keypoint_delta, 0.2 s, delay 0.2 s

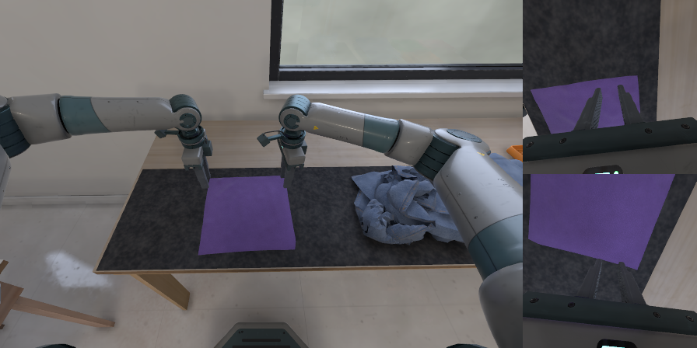R 83 566 467, -1 100 0, -17 0 99, 33. L -187 564 463, 1 100 -1, -4 1 100, 33. Base. Head 0 49. Camera 648, 0 76 66, 100 0 0

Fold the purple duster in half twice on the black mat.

R494538569496500499508500500 L507539558498500501498501501 B500500500
